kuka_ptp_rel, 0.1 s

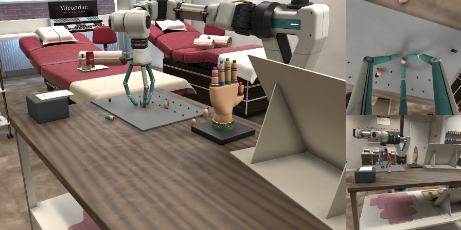R joints 114 69 -111 107 -85 85 -35, 478 -321 884, 0 0 -100, -32 -95 0, 33, tips 0 -23 200, 20 11 199, -20 11 200. Torso joints 278. Base. Camera 1196 757 1285, -59 -74 -33, -78 63 -2

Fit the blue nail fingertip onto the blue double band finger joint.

PTP_REL {A1 -0.16, A2 0.04, A3 -0.01, A4 -0.05, A5 -0.10, A6 -0.13, A7 -0.08}
GRIP(30.0)
SET_thumb({thumb_x 0.0, thumb_y 2.5, thumb_z 0.2})
SET_index({index_x -2.3, index_y -1.2, index_z -0.1})
SET_middle({middle_x 2.3, middle_y -1.2, middle_z -0.1})
